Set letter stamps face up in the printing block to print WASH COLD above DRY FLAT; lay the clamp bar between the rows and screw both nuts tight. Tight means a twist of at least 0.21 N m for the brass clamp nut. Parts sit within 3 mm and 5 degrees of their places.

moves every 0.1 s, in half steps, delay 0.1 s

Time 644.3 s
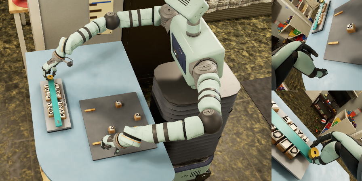C546 R413814562499600499406499466009t502524604i524552605m505538558e488763625 L497802449500600501591500458027t512488604i513433605m505464562e588738444

Rt511508498i493494498
Rt511509498i494493498
Ri495491498
Rt505500500i496500500
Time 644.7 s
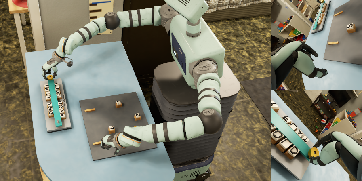C546 R413814562499600499406499466014t510521605i516557605m505538558e488763625 L497802449500600501591500458027t512488604i513433605m505464562e588738444

Rt503497500i497502500
Rt502495500i499504500
Rt499496500i502503500
Rt492499500i508501500
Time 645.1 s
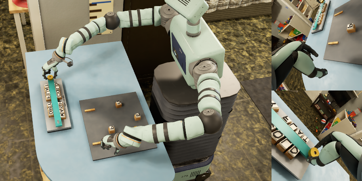C546 R413814562499600499406499466019t514518605i512560606m505538558e488763625 L497802449500600501591501458027t512488604i513433605m505464562e588738444

Rt486503500i514497500
Rt484507500i515494500
Rt490508499i510493499
Rt498509499i501491499
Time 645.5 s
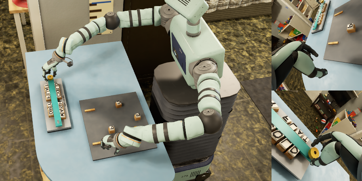C546 R413814562499600499406499466015t499520605i527558606m505538558e488763625 L497802449500600501591501458027t512488604i513433605m505464562e588738444

Rt505511499i495489498
Rt508511499i494489498
Rt509507500i495493499
Ri495494498
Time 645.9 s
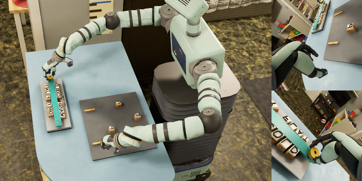C546 R413814562499600499406499466006t499525604i526551605m505538558e488763625 L497802449500600501591501458027t512488604i513433605m505464562e588738444

Rt510506499i494495498
Rt510506498i493495497
Rt511507498i493495497
Rt511508498i493494498
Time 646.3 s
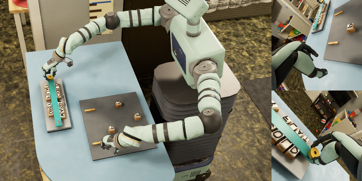C546 R413814562499600499406499466011t503522605i522554606m505538558e488763625 L497802449500600501591500458027t512488604i513433605m505464562e588738444

Rt511509498i494493498
Rt510510498i495492498
Rt508510497
Rt504499499i497501499
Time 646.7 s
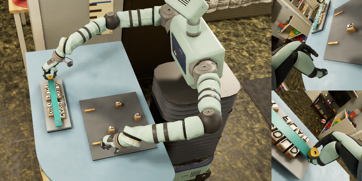C546 R413814562499600499406499466014t510520605i515557606m505538558e488763625 L497802449500600501591500458027t512488604i513433605m505464562e588738444

Rt502496499i498504499
Rt500496500i500504500
Rt494498500i505502500
Rt488501500i512499500
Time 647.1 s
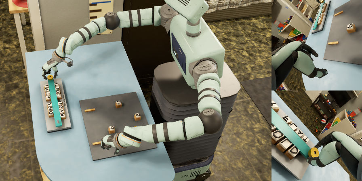C546 R413814562499600499406499466020t514517604i513561605m505538558e488763625 L497802449500600501591501458027t512488604i513433605m505464562e588738444

Rt484505500i515495500
Rt488508500i512493500
Rt495509500i505492500
Rt503510500i498490499
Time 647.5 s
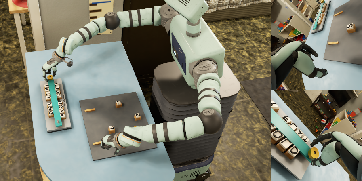C546 R413814562499600499406499466013t498521604i528556605m505538558e488763625 L497802449500600501591500458027t512488604i513433605m505464562e588738444

Rt507511499i494489498
Rt509508500
Ri495494498
Rt509506499i494495498
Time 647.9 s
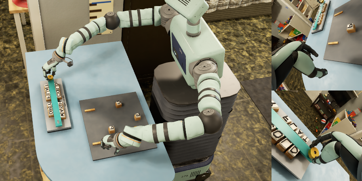C546 R413814562499600499406499466007t500525605i526551605m505538558e488763625 L497802449500600501591501458027t512488604i513433605m505464562e588738444

Rt510506499
Rt511507498i493495497
Rt511508498i493494497
Rt511508497i493493497
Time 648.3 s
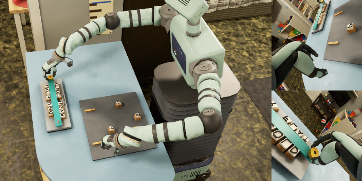C546 R413814562499600499406499466012t504522605i521555605m505538558e488763625 L497802449500600501591500458027t512488604i513433605m505464562e588738444

Rt511509498i494492498
Rt509510497i496491498
Rt505500500i497501500
Rt502497500i498503500
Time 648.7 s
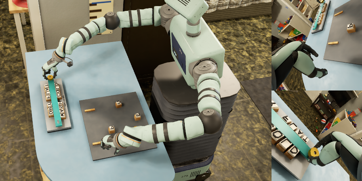C546 R413814562499600499406499466015t513520605i513558606m505538558e488763625 L497802449500600501591500458027t512488604i513433605m505464562e588738444

Rt501496500i499504500
Rt497497500i502503500
Rt491500500i509500500
Rt485504500i514496500
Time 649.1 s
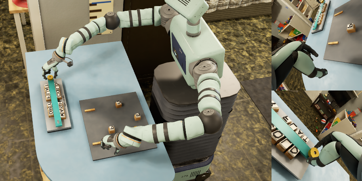C546 R413814562499600499406499466020t512517605i513562606m505538558e488763625 L497802449500600501591501458027t512488604i513433605m505464562e588738444

Rt485507500i514493500
Rt491508499i508492499
Rt500510499i501491498
Rt507511499i495490498
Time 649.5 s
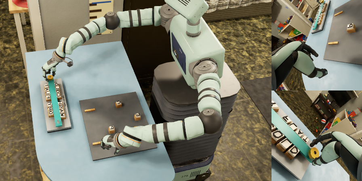C546 R413814562499600499406499466010t497523605i528554605m505538558e488763625 L497802449500600501591500458027t512488604i513433605m505464562e588738444

Rt508510499i494490498
Rt509507500i495494499
Rt509506499i495494498
Rt510506499i494495498
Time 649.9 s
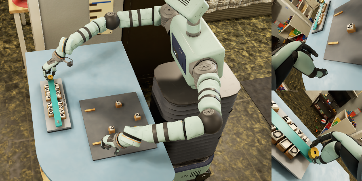C546 R413814562499600499406499466007t499525604i526552605m505538558e488763625 L497802449500600501591501458027t512488604i513433605m505464562e588738444

Rt511506498i494495497
Rt511507498i493494497
Rt511508498i493494498
Rt511509498i493493498
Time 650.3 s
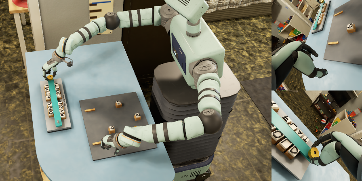C546 R413814562499600499406499466012t505521604i520555605m505538558e488763625 L497802449500600501591500458027t512488604i513433605m505464562e588738444

Rt510510498
Ri497491498
Rt504498500i498502500
Rt502496500i499504500
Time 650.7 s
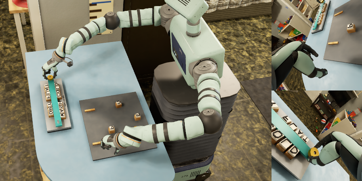C546 R413814562499600499406499466015t513520605i513558606m505538558e488763625 L497802449500600501591500458027t512488604i513433605m505464562e588738444

Rt499496500i501504500
R503498503t493498500i506502500
Rt487502500i512498500
Rt484506500i515494500
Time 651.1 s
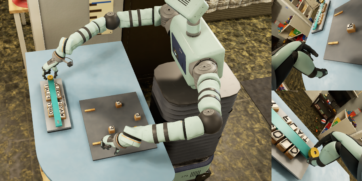C546 R413814562499600499406499466020t511517605i516561606m505538558e488763625 L497802449500600501591501458027t512488604i513433605m505464562e588738444

Rt488508499i511493499
Rt497509499i504492499
Rt505511499i497490498
Rt508511499i494489498
